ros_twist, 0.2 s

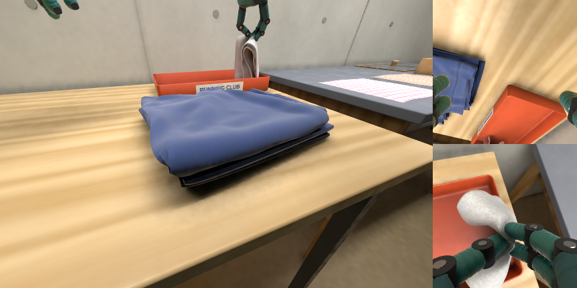R 763 -370 170, 38 -31 -87, -24 -94 24, 0, tips 0 -6 143, 12 8 145, -12 11 146. L 593 99 202, 13 -28 -95, 91 41 1, 110, tips 0 64 146, 12 -62 147, -12 -63 147. Base. Head -20 32. Camera 182 -30 150, 80 -29 -53, -34 -94 0

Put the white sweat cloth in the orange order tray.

right_twist: {linear: {x: 0.003, y: -0.004, z: -0.005}, angular: {x: -0.09, y: 0.01, z: -0.06}}
right_gripper: {position: 0.000}
right_thumb: {thumb_x: 0.000, thumb_y: 0.000, thumb_z: 0.000}
right_index: {index_x: 0.000, index_y: 0.000, index_z: 0.000}
right_middle: {middle_x: 0.000, middle_y: 0.000, middle_z: 0.000}
left_twist: {linear: {x: 0.000, y: 0.000, z: 0.000}, angular: {x: 0.00, y: 0.00, z: 0.00}}
left_gripper: {position: 0.111}
left_thumb: {thumb_x: 0.000, thumb_y: 0.000, thumb_z: 0.000}
left_index: {index_x: 0.000, index_y: 0.000, index_z: 0.000}
left_middle: {middle_x: 0.000, middle_y: 0.000, middle_z: 0.000}
cmd_vel: {linear: {x: 0.000, y: 0.000}, angular: {z: 0.00}}
head: {pan: 0.00, tilt: 0.00}
